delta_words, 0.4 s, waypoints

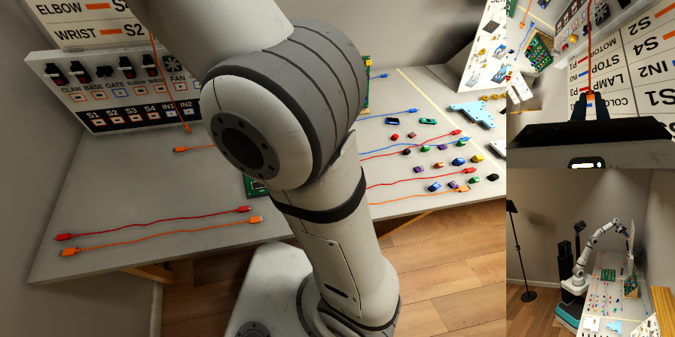R -167 77 487, 38 57 73, -88 -1 47, 15. Base. Head 21 56. Camera 498, 0 83 56, 100 0 0

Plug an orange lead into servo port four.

R right 11 up 79 near 25 ccw 14 close 15 B500500500 E500500
